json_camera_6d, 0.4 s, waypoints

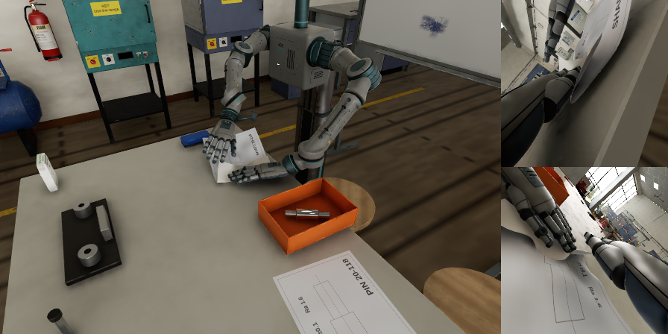R -94 -29 1050, -18 93 34, -13 32 -94, 26, tips 55 104 75, 27 140 92, 4 150 97, -18 142 92, -39 120 81. L 22 77 1013, -35 83 44, 94 34 11, 25, tips 50 -105 74, 27 -140 92, 5 -151 96, -17 -142 92, -40 -120 81. Camera 1492, -2 -81 -59
{"right": {"position": [-0.094, -0.029, 1.050], "rotation": [0.976, 0.208, -0.065, -0.130, 0.316, -0.940], "gripper": 0.026, "thumb": [0.055, 0.104, 0.075], "index": [0.027, 0.140, 0.092], "middle": [0.004, 0.150, 0.097], "ring": [-0.018, 0.142, 0.092], "little": [-0.039, 0.120, 0.081]}, "left": {"position": [0.022, 0.077, 1.013], "rotation": [0.062, -0.453, 0.890, 0.936, 0.335, 0.106], "gripper": 0.025, "thumb": [0.050, -0.105, 0.074], "index": [0.027, -0.140, 0.092], "middle": [0.005, -0.151, 0.096], "ring": [-0.017, -0.142, 0.092], "little": [-0.040, -0.120, 0.081]}}

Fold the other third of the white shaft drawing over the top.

{"right": {"position": [-0.104, -0.003, 1.076], "rotation": [0.975, 0.211, -0.065, -0.130, 0.306, -0.943], "gripper": 0.026, "thumb": [0.056, 0.104, 0.074], "index": [0.027, 0.140, 0.092], "middle": [0.004, 0.150, 0.097], "ring": [-0.018, 0.142, 0.091], "little": [-0.040, 0.120, 0.081]}, "left": {"position": [0.023, 0.081, 1.015], "rotation": [0.063, -0.447, 0.892, 0.941, 0.325, 0.097], "gripper": 0.025, "thumb": [0.051, -0.103, 0.076], "index": [0.027, -0.138, 0.094], "middle": [0.005, -0.151, 0.096], "ring": [-0.018, -0.143, 0.092], "little": [-0.040, -0.120, 0.081]}}
